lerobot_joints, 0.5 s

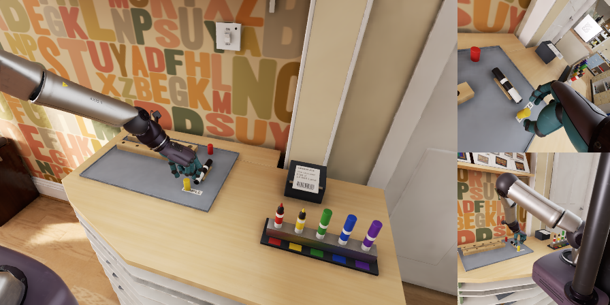R joints -37 63 -47 92 8 30 78, 594 -57 71, 0 0 -100, 32 -95 0, 39, tips 15 20 124, 24 74 126, 7 74 125, -10 40 66, -22 39 59. Torso joints 705. Base. Camera 18 -400 643, 76 26 -59, 32 -95 0
{"j1.pos": -37.1, "j2.pos": 63.2, "j3.pos": -46.8, "j4.pos": 91.9, "j5.pos": 7.6, "j6.pos": 30.0, "j7.pos": 77.9, "grip.pos": 41, "thumb_x.pos": 14.9, "thumb_y.pos": 19.6, "thumb_z.pos": 124.5, "index_x.pos": 24.0, "index_y.pos": 73.7, "index_z.pos": 125.7, "middle_x.pos": 6.8, "middle_y.pos": 74.1, "middle_z.pos": 125.2, "ring_x.pos": -9.7, "ring_y.pos": 40.2, "ring_z.pos": 66.2, "little_x.pos": -21.7, "little_y.pos": 39.2, "little_z.pos": 59.0, "t1.pos": 705.1, "forward.pos": 0.0, "left.pos": 0.0, "turn_left.pos": 0.0}

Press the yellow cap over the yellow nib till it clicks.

{"j1.pos": -36.7, "j2.pos": 64.7, "j3.pos": -46.3, "j4.pos": 91.5, "j5.pos": 8.1, "j6.pos": 29.1, "j7.pos": 78.3, "grip.pos": 41, "thumb_x.pos": 14.9, "thumb_y.pos": 19.8, "thumb_z.pos": 124.5, "index_x.pos": 24.3, "index_y.pos": 74.1, "index_z.pos": 125.7, "middle_x.pos": 6.8, "middle_y.pos": 74.7, "middle_z.pos": 125.2, "ring_x.pos": -9.8, "ring_y.pos": 40.2, "ring_z.pos": 66.2, "little_x.pos": -21.5, "little_y.pos": 39.2, "little_z.pos": 59.1, "t1.pos": 705.0, "forward.pos": 0.0, "left.pos": -0.2, "turn_left.pos": 0.0}
